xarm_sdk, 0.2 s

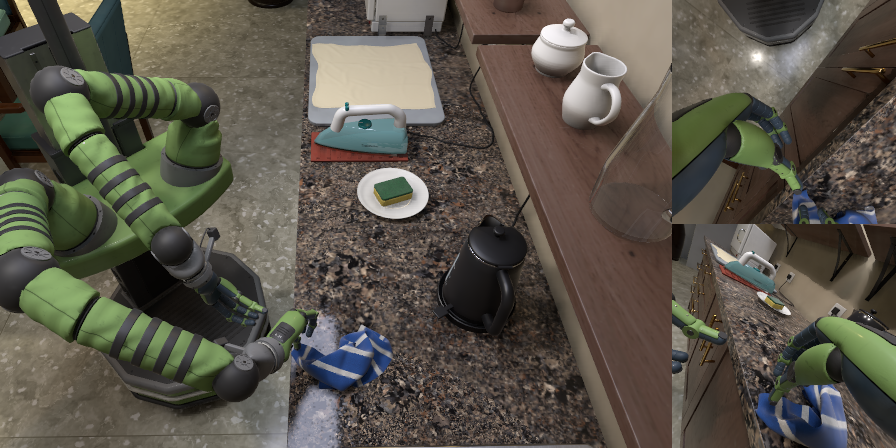R 702 6 45, -6 37 -93, -15 91 38, 19, tips 15 24 147, 23 58 144, 6 57 144. L 584 -19 38, 80 37 -47, 43 19 88, 50, tips 15 -9 146, 23 -73 144, 6 -73 144. Camera 1096 -303 991, -45 47 -76, 72 70 1
right.set_servo_cartesian([702.5, 6.1, 45.4, 158.0, 0.2, -170.5])
right.set_gripper_position(136)
right.move_thumb(15.1, 23.6, 146.6)
right.move_index(23.0, 57.7, 143.9)
right.move_middle(6.4, 57.4, 143.5)
left.set_servo_cartesian([583.7, -19.4, 37.6, 118.0, -0.3, 114.7])
left.set_gripper_position(356)
left.move_thumb(14.6, -8.6, 146.0)
left.move_index(23.4, -73.0, 144.1)
left.move_middle(5.6, -73.3, 144.3)

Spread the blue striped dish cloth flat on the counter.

right.set_servo_cartesian([714.7, 15.0, 49.4, 158.0, 0.2, -170.5])
right.set_gripper_position(135)
right.move_thumb(15.0, 24.4, 146.7)
right.move_index(22.9, 57.7, 143.8)
right.move_middle(6.4, 57.5, 143.5)
left.set_servo_cartesian([583.7, -19.4, 37.4, 118.0, -0.4, 114.7])
left.set_gripper_position(357)
left.move_thumb(14.6, -8.7, 145.6)
left.move_index(23.3, -73.0, 144.1)
left.move_middle(5.6, -73.4, 144.2)
